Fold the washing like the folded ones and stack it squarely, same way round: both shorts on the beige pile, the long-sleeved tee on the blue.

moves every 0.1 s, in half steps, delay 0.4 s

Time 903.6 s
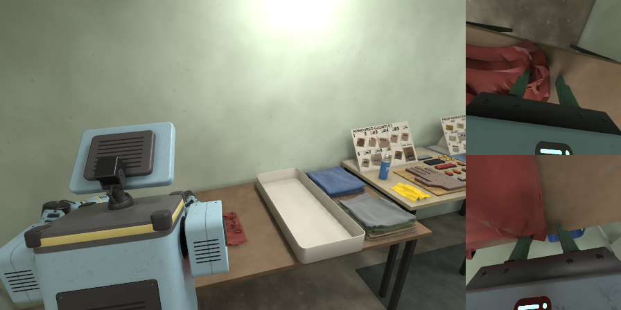C523 R340721447457590491519499402052e435642463 L336720505500600500482500598052e298632448

R499500503 L500500496
R497500503500500500493 L500500496500500500493
R499500503 L500500496
R500500504500500500494 L500500496500500500494
L501500497
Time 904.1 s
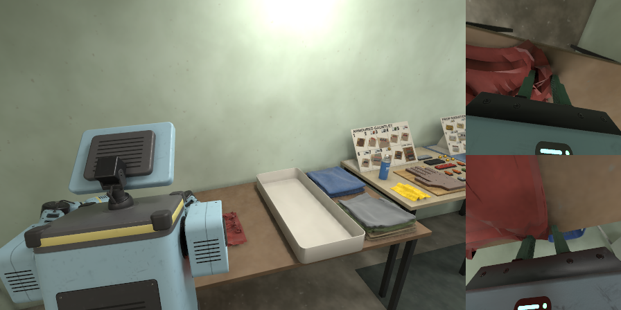C523 R340721448457590491519499402033e435643462 L336720504500600500482500598033e297632447

R500500504500500500493 L501500497500500500493
R500500504 L501500497
R500500504500500500495 L500500496500500500496
R500500504 L500500496
R500500504500500500495 L500500496500500500495
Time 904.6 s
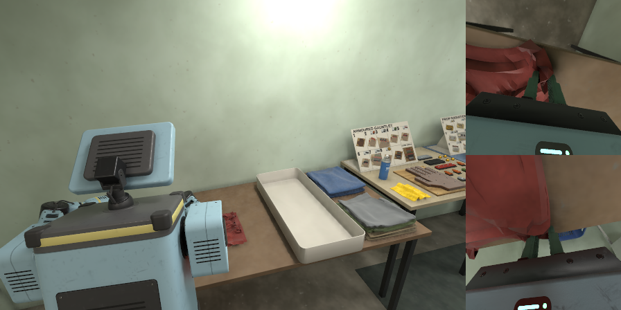C523 R340721448457590491519499402014e435643462 L336720503500600500482500598014e296631447

R500500504 L501500497
R500500504 L501500497
R499498503 L501496497
R498496501 L499494498e500490500
L500494500
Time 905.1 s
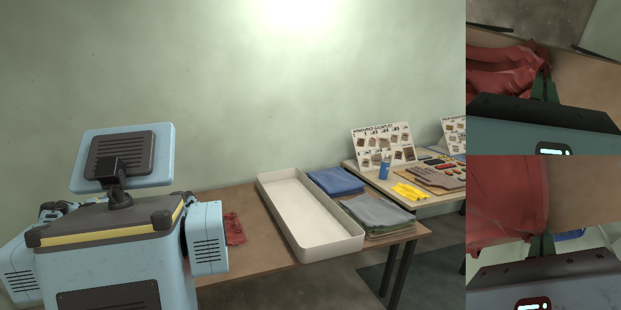C523 R340721450457590491519499402003e435643462 L336720502500600501482499598004e296631447

hold
hold
hold
R504480499 L501480502
R508462499 L504462505
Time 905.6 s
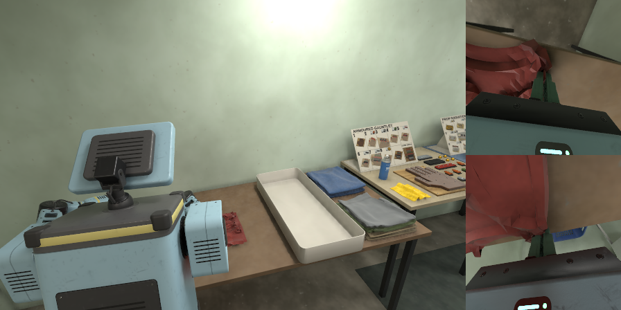C523 R339720450457590491519499402003e435643462 L337719502500600501482499598004e296630447

R511454500 L507450508
R512454497 L511452506
R517442500 L515438511
R525430503 L522426511e507460506
R529422503500500500500 L526418511
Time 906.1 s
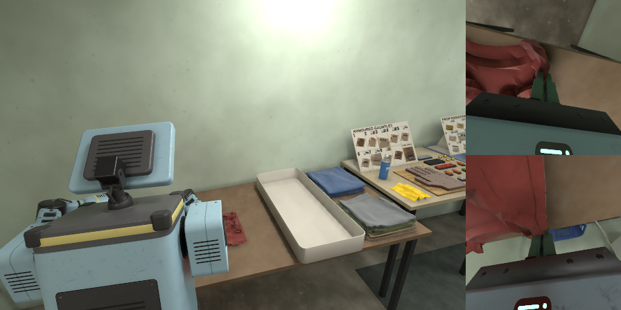C523 R341715450457590491519499402003e437639464 L337714503500600501482499598004e295627446

R530418505e533442517 L528418510
R537420507500500496500 L533420508
R544422508502500488500 L541422510
R551422508503500486500 L548426511
R548426507501500487500 L544430513e532464515
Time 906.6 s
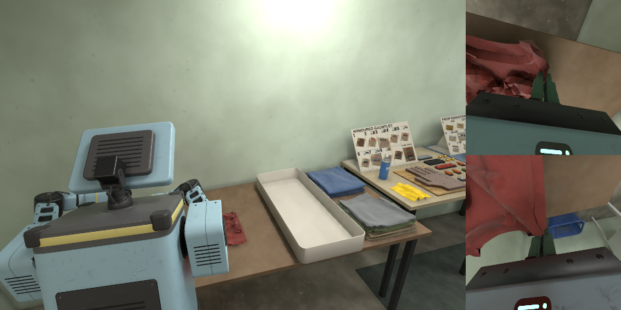C523 R347697450457590492518500402003e445627469 L342696505500600501482499598004e297617448

R529454503501500491500 L529456508
hold
R500502500
hold
hold
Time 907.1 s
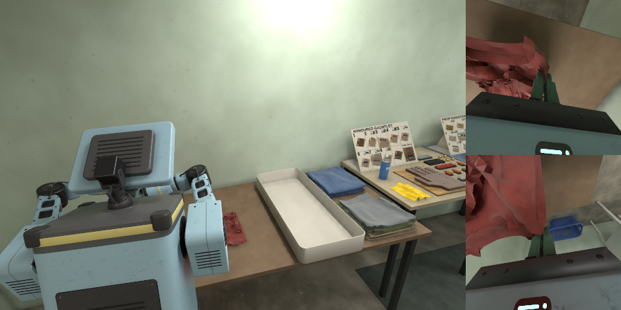C523 R358677452465593493518500402003e452613471 L353676508500600501482499598004e303609451

hold
hold
hold
R500498500
hold
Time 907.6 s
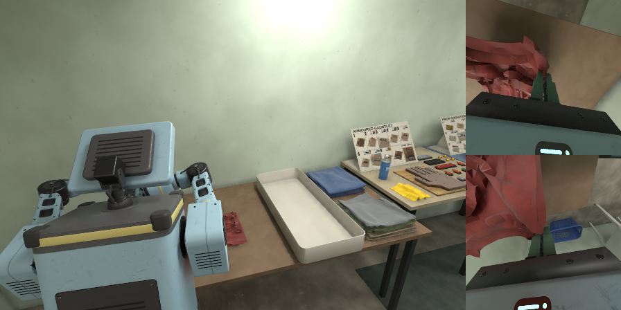C523 R359677452466594493518500402003e452613471 L354676508500600500482500598004e303609451

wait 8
B500498500
B501494500
B502489500
R503500501 B502484500
B503479500
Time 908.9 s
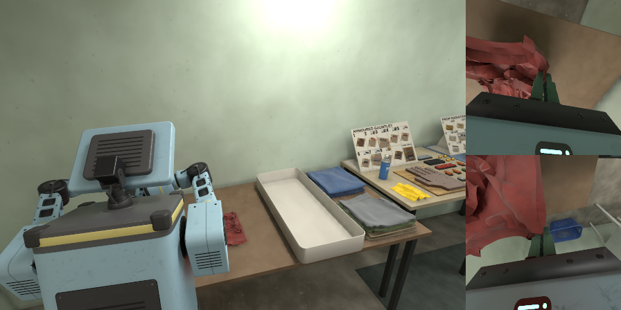C523 R359676452466594493518500402003e453613471 L354676508500600500482500598004e303609451

B504474500
B504470500
B505468500
B505466500
B505464500
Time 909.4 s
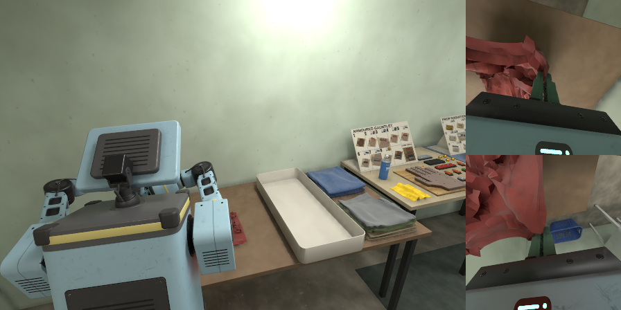C523 R366677454466594493518500402003e462613473 L361676510500600500482500598004e313609453

B505463500
B506463499
B506463499
B505465500
B504467500
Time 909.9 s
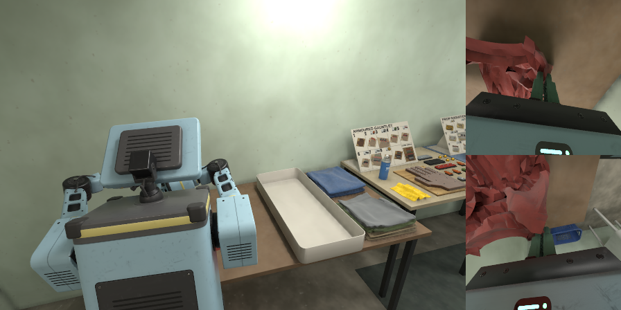C523 R384677458466594493518500402003e480613477 L379676514500600500482500598004e331609457

B504471500
B504474500
B503479500
B502483500
B502488500
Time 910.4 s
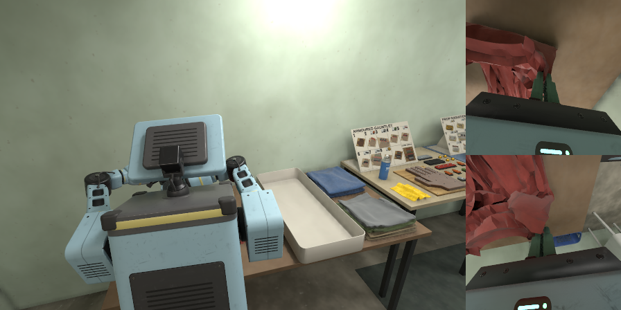C523 R403676462466594493518500402003e498613481 L398676518500600500482500598004e349609462

B501493500
hold
L498500501
hold
hold
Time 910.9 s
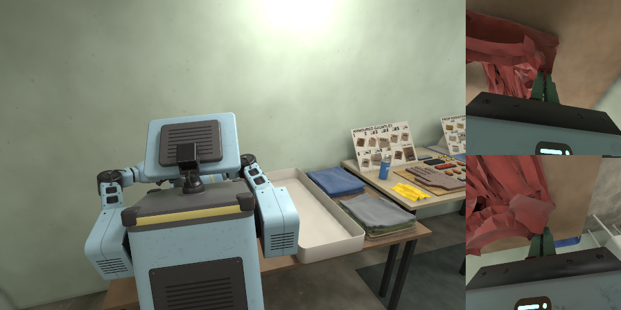C523 R413676465466594493518500402003e506613483 L408675520500600500482499598004e357609463

hold
hold
hold
hold
R523496504499500498500 L520496503502500495500
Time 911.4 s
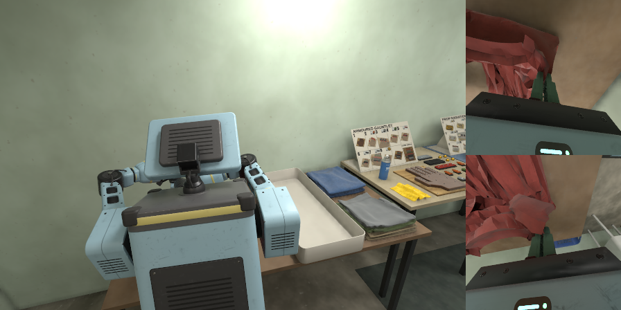C523 R413677465466594493518500402003e506613483 L408675520500600500482500598004e357609463

R549494508500500496500 L543490506502500488500
R561490512 L553488509501500487500
R559490513500500496500 L553488509503500486500
R556488512500500496500 L551490510503500486500
R556490510500500494500e548482500 L552490511503500486500e522502511
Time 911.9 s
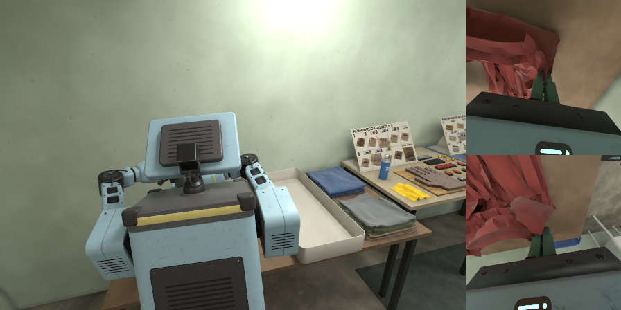C523 R418676465467594494518500402003e511612484 L412675521504600501482499598004e359609464

R562502510501500493500 L562504514503500486500
R569518511501500491500 L570518513503500486500
R574528513501500491500 L574528513503500486500
R576528517503500490500 L573526516503500486500e542520518
R576528517503500490500 L572524514503500486500
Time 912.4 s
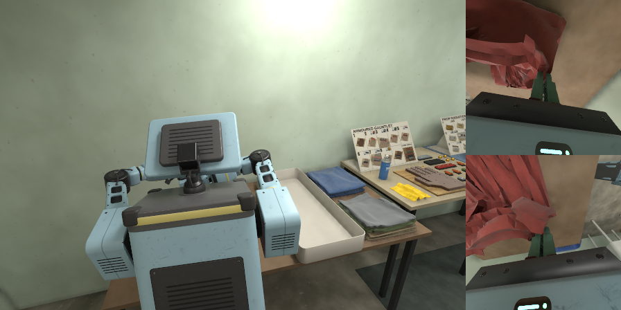C523 R434674468471596494518500402003e524608484 L426673524516599503482499598004e364611467

R576528517501500491500 L572526514503500486500
R569534517501500491500e553506492 L568536514503500486500
R564540515 L562542514504500488500
R560540515500500496500 L558544515504500488500
R562540514500500496500 L558544515503500486500
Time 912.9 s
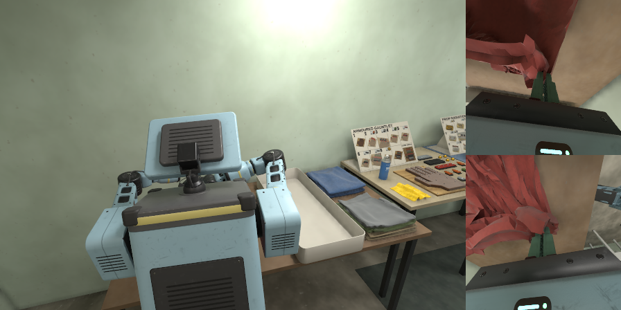C523 R454681472479598496518499402003e540611483 L446680527528596505482500598004e376618472

R562542514502500495500 L558542515503498486500
R556542512502500495500e538512487 L555538513504498488500e540530503
R535526507 L533522508503500492500
R512508502
hold
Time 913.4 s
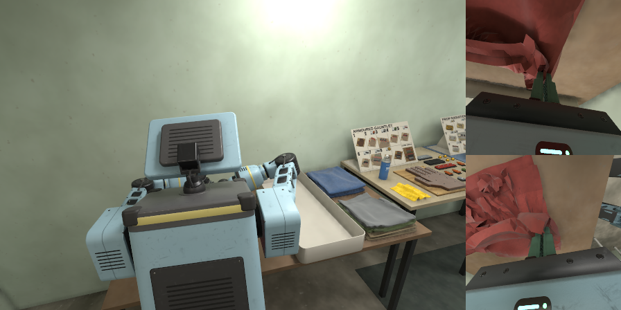C523 R471692476483598496518500402003e554616480 L462692531540592507482500598004e387629474

L499500498
hold
hold
hold
hold
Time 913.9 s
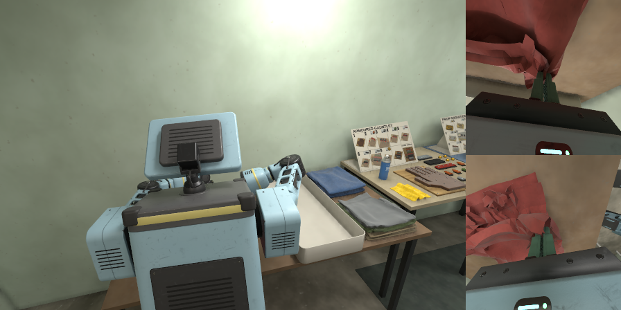C523 R475696477485599497518500402003e556616479 L466694532543590509482499598004e390631474

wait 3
R503502501 L501502502
R516512502499500498500 L512512504500500496500
R529522503500500496500 L524522506501500491500
R534526504 L531528507501500491500
R534526504502502495500 L530526510503500490500
R536528503 L529524508503500492500
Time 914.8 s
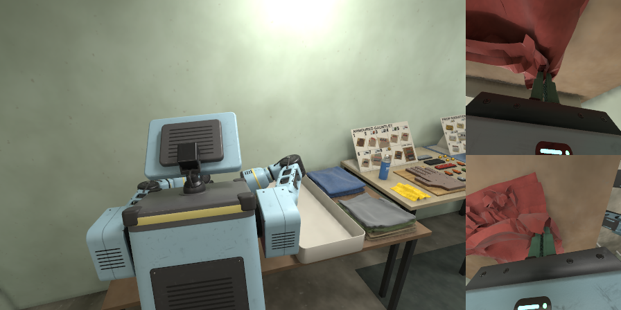C523 R475696477485599497518500402003e557617478 L467695532543590509482499598004e391632474

R536528503500500496500 L528526506503500490500
R535532506 L530530505502500488500
R535536506 L530538505502500488500
R534538504 L527540508504498488500
R531534503e516510491 L524536506504498488500
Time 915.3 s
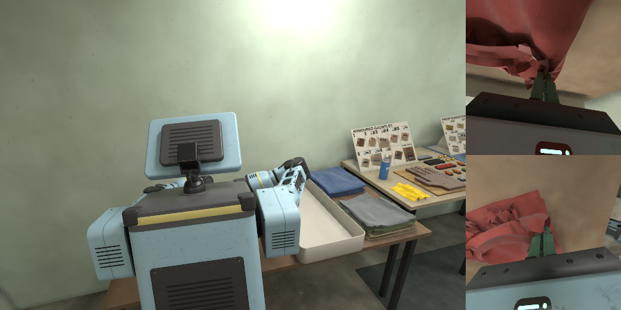C523 R485703478488599498518500402003e563620476 L474702534550586509482500598004e398639473

R518522501 L514522503
L505508502501500497500
R500498500
hold
hold
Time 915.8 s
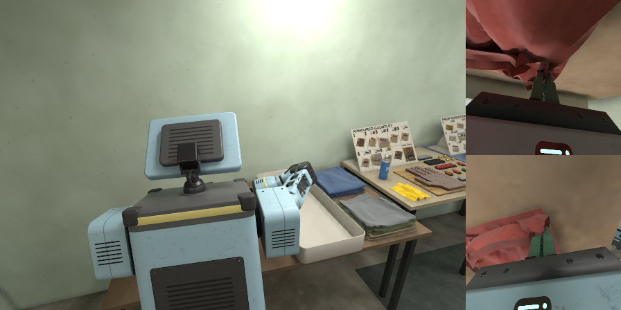C523 R493713479489599497518499402003e568624473 L481712535559580511481500598004e404648471

L500500500
hold
R498500501
hold
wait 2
R502500499500500500515 L500500500500500500515
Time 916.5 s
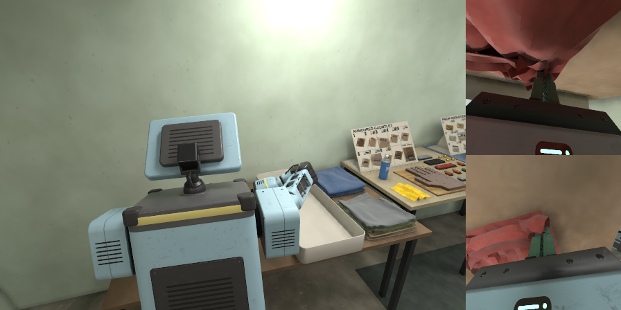C523 R493713479489599497518499402003e568624473 L482712536559580511481500598004e404648471

R502500499500500500506 L502500499500500500505
hold
R501500502
hold
hold
R500500500500500500510 L501500502499500498509
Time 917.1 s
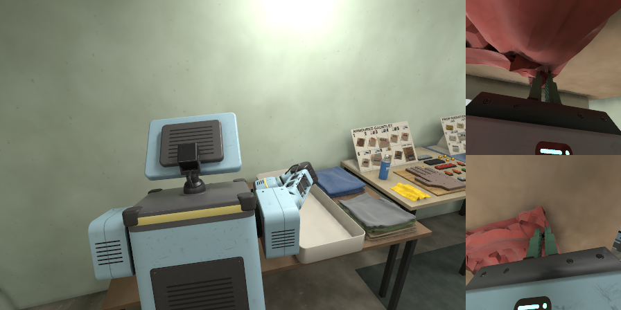C523 R493713479489599497518499402008e568624473 L482712535559580511481500598008e404648471

hold
R502500499
hold
R502500499500500500508 L500500500501500502509
L502498499
hold
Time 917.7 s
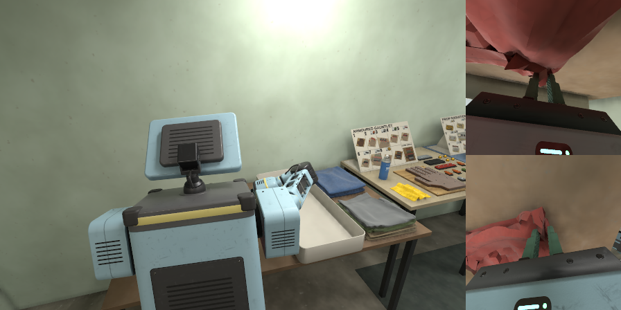C523 R493713479489599497518499402018e568624473 L482712536560579511481500598017e404648470

hold
R503490501 L499490503
R503470503 L498470501499500503500e497472508
R503454503500500500504 L498452501499500507504
R503450501 L500448500499500507500
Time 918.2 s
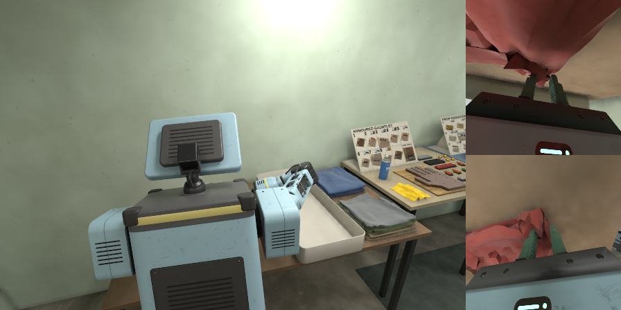C523 R494713479489599497518499402026e568624473 L482711536559580511481500598026e404648471

R504464499 L500466500498500505500
R500482500 L501480502
hold
R500500500
hold
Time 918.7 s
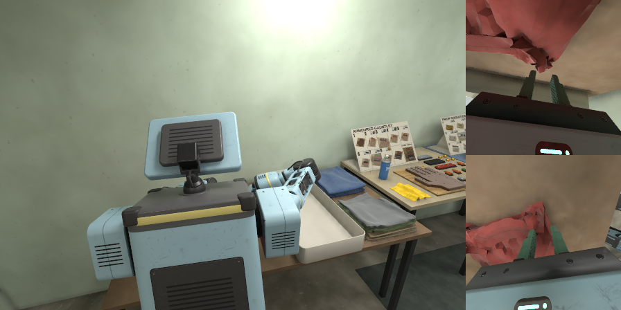C523 R494703479489599497518499402030e571618471 L482701536556582511481500598030e403640473

hold
hold
hold
R485496500503512503505 L484494493501512502504
R469490497505524507509 L471488486501526504509
R460488497506530509500 L464486484502530506500
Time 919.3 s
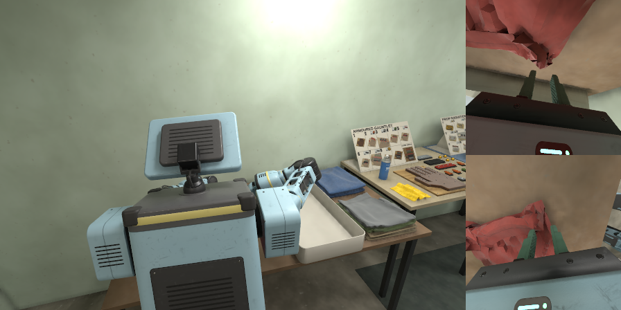C523 R494702479489599497518499402030e571617471 L482700536556582511482500598030e403640473

R459488499506530509504 L467488481502530506504
R459490499506530509500 L465486482502530506500
R458490497506530509505 L465486482500530506504
R460490497506530509500 L465486484500530506500
R461488499506528509504e472502516 L468486485502530506504
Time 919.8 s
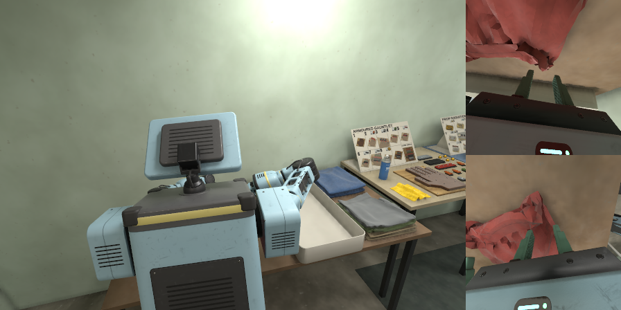C523 R488700479485599503501503400043e568619473 L476698533554584502499498600043e399639473

R461488499506528509500 L466484486502528506500
R459488499506530509504 L465484484502528506505e488482503
R459488499506530509500 L464484486502530506500
R461488499506530509504 L465486484500530506504
R464490497506530509500 L465488484500528506500
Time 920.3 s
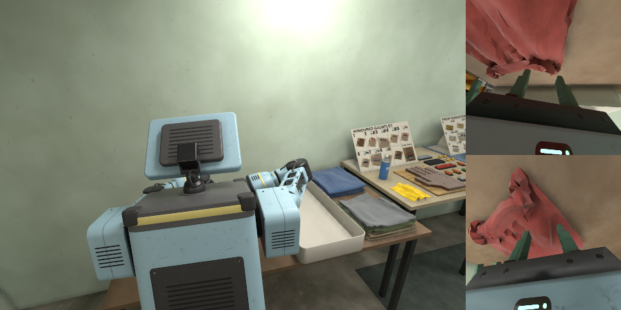C523 R477697479480597513473507404052e561620477 L467695529548587490526497596051e394636474

R462488498507528508505 L464486484502530506504
R462498496506528509500 L462496485499530503500
R460504497506530510504 L464508484496530500505
R462508496506530510500 L466512486496530500500
R464508495507528508504e448522510 L466512486497530499504
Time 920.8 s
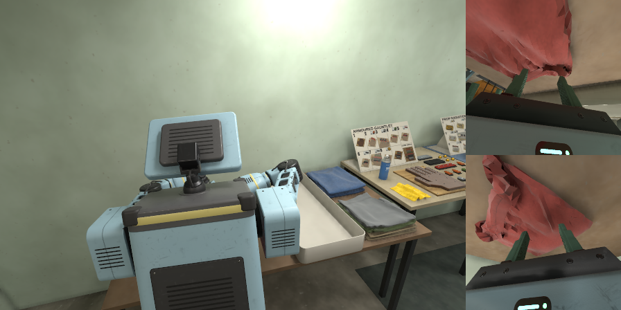C523 R467694479477594524447509416065e551623481 L458690525540590480551497586064e392632474

R461508494507528508500 L466510486497530499500
R460508497506528509505 L465510484496530500504
R460508497506528510500 L466512486496530500500
R462508498508530510504 L466514486495532498504
R462508496507530508500 L464514486495532498500
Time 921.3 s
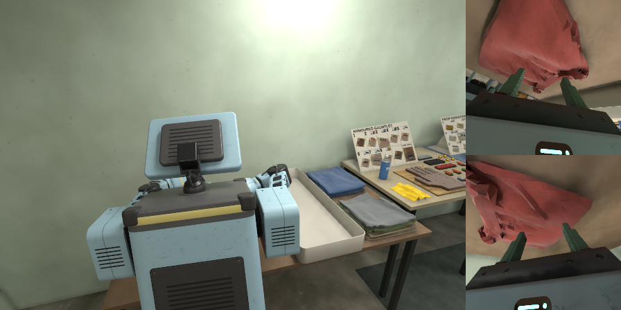C523 R456695478478591536426509433073e537630484 L448692521532589467573499568073e391634474

R462508496506528509504e443522497 L462512487497530499505e501498502
R462506496506528510500 L460514486497530499500
R463508493506528510504 L461512488496530500504
R463508493507528508500 L462512487496530500500
R466508496507528508500 L467510487497528499500
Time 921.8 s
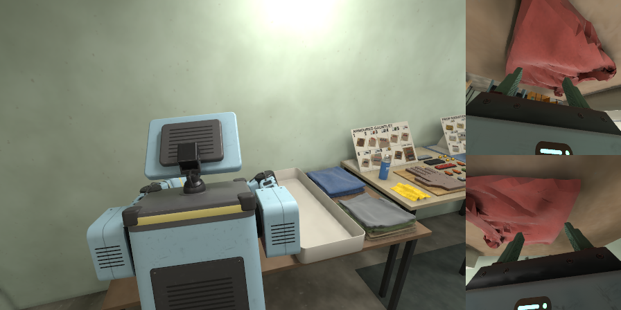C523 R446697477483586547410506457086e523638483 L439695518522587456590500544086e393635474

R478506498504518505500 L477508492498518501500
L490502497
L500500500500500500500
hold
hold
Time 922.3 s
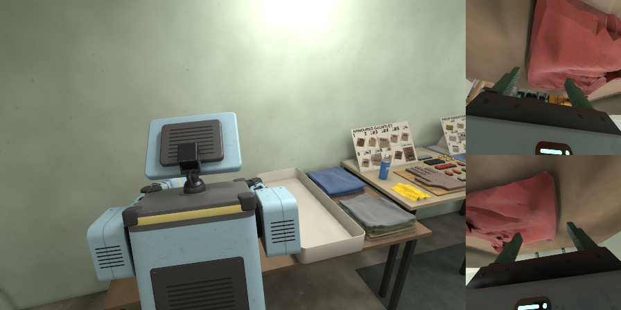C523 R436700476489582556402500481090e510645480 L429699514510585449598499519090e392636473

hold
hold
R493520509504500494503 L497520493501500493497
R485538517508500488495e467506492 L493540483503500486494
R481546518509500485500 L487548477502500484500
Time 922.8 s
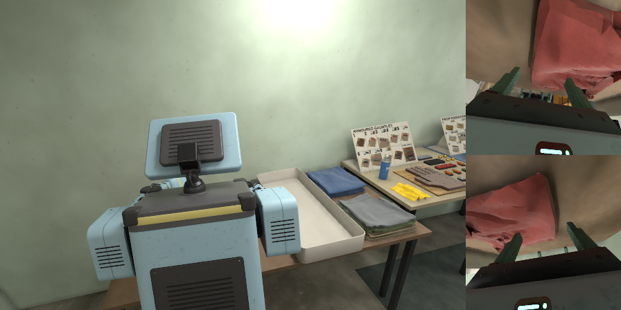C523 R436700476489582556402500482090e509645480 L428699514510585449598500518090e392637473

R482542520509498485500 L487542479502500484500
R490534513505498491500 L495532487503500490500
R496524506 L500522496
R499518503 L502516499
R500518500500500500500 L502518499
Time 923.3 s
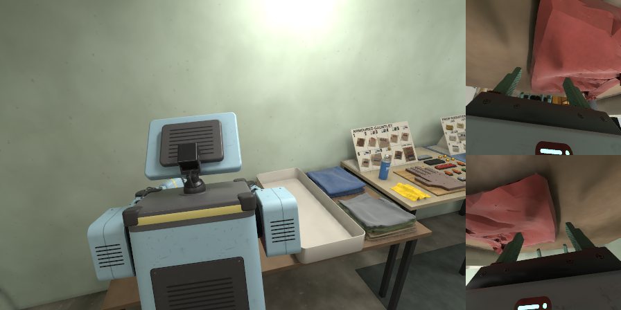C523 R433707479496580560402509482085e502647478 L427706511518585450598490518084e382642471

R500518500 L500518500
R498518501 L500516500
R498518501 L499518498
R500518500e497502497 L499518498e507502501
R501518502 L500518500
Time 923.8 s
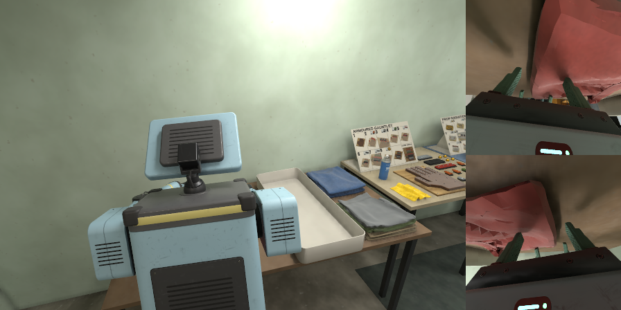C523 R432714481498579562402512482085e501650477 L426712510520585451598487518084e383645470

R501516502 L501516502
L499514498
R500504500
hold
hold
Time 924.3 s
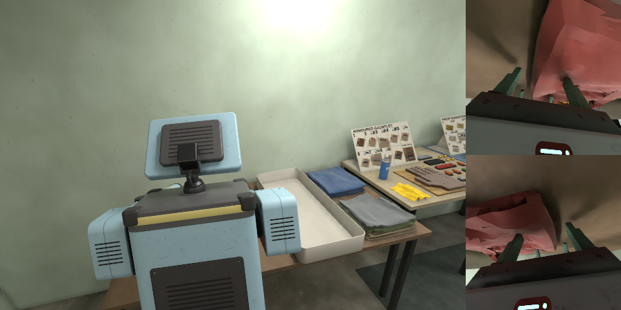C523 R432718481498579562402512482085e500651476 L426717510520585451598487518084e385647470

hold
R503504503500500500493 L503502501500500500494
R505506502500500500487 L507504501500500500487
R507506501 L507504501
R506504500499500503492 L505504502500500500493
R505504502 L505502502
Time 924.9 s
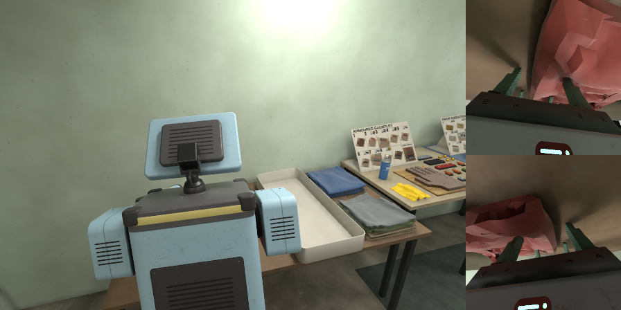C523 R432719481498579562402512482085e500652476 L426718509520585451598487518084e385647470

R504504500498500501493 L504502500501500502493
R504504500 L505502502
R504504500499500503492 L503502503500500500493
R505506502 L505500502
R504506500498500501492 L504502500498500501492
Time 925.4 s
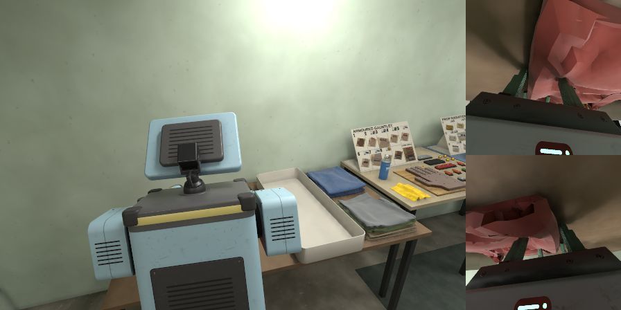C523 R434719481498578562402512482059e502652476 L428719510521584451597487518059e387648470

R506506500 L504502500
R506506500498500501492 L504502500501500502493
L505502502
R504508500498500501492 L505502502500500500493
R505508502 L507502501
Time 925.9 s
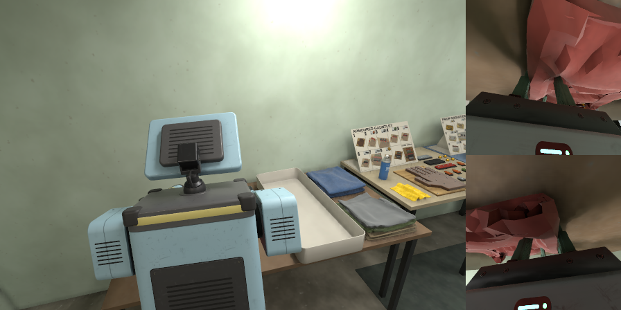C523 R435719481499578562402513482044e503652476 L430719510521584450597487518044e390648470

R507508501498500501492 L505504502500500500493
L505504502
R507508501498500501490 L503504501500500500493
L505504502
R507510501498500501490 L505504502501500502490
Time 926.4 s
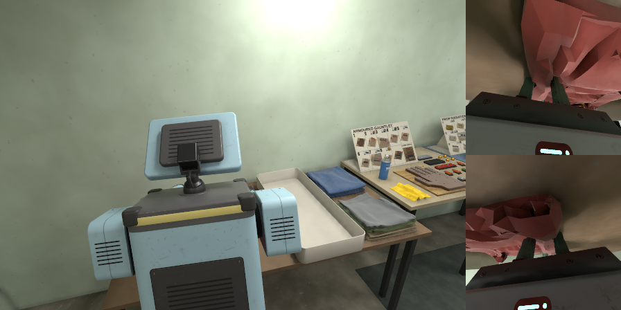C523 R436719482499578562402513482027e504651477 L431719510520584450597487518026e391648470

R508510503 L505504502501500502490
R507510501497500499492 L503504503500500500493
R507510501
R509510501497502499493 L503504501502500499494
R509510501497502499493 L505504502503500501494
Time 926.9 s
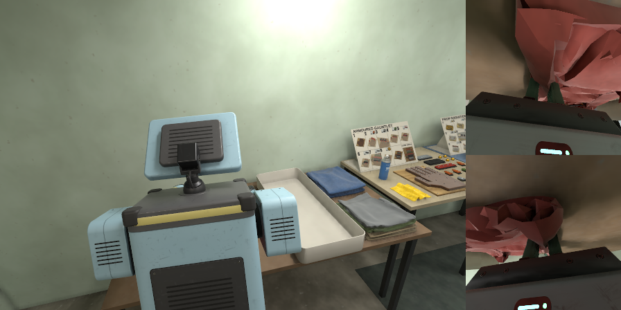C523 R437719482498578563402512482017e505651477 L432718510520584450598488518015e393648470

R509510501497500499493 L505504502501500502494
R509506501 L505502502500500500500
R509504501 L503498503
hold
hold
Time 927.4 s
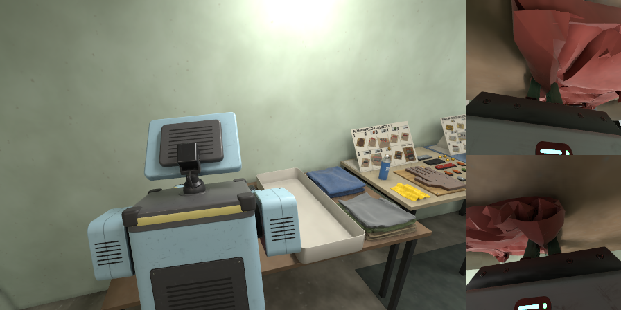C523 R437719482498578563402512482014e506651477 L433718510520584450598487518012e393648470

hold
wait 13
R509480501e507482508 L504476500
R513452501 L509450501
R514438503 L510434503
R513438501 L511438500
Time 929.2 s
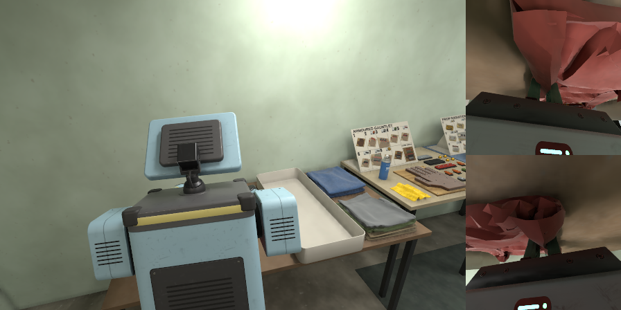C523 R438718482498578563402512482014e506651477 L433718511520584450598487518012e393648470

R517440504e517462517 L512440504500498500500e489466509
R522444506499498498500 L517442506499496498500
R525444507 L520440507
R525444507499496498500 L523440508499498498500
R524444506501496497500 L523440508499496498500
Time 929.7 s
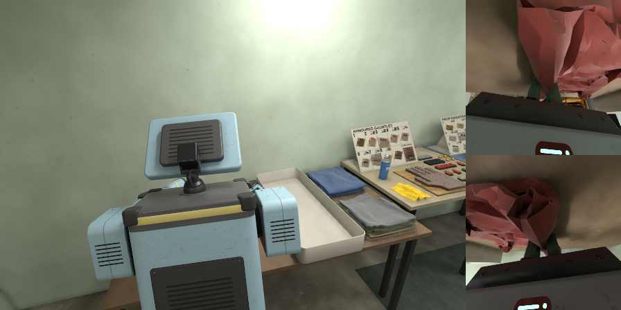C523 R441705483498579562402512481013e511642481 L436704511520585451598487518012e388640472

R522444506e523460510 L520442507499496498500
R522442506501498497500 L521442509501496497500
R523442508499496498500 L523440508
R526442511500496496500e530450505 L523440508501496497500e510466504
R528442510502494495500e523428504 L523442508502494495500
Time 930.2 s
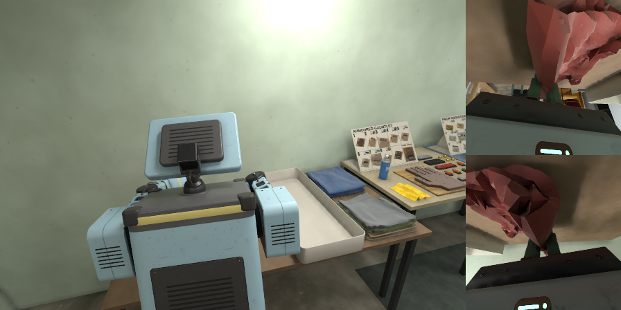C523 R448690484497578562403513478013e518633484 L441688513523584451597486521012e389633474

R526444511501494493500 L519442510501492493500
R524446512501494491500e527446498 L519440510501492493500
R526442511501494493500 L522440511501494493500
R528442510501494493500 L523442510501494493500
R532444511501494493500 L521446509501492493500
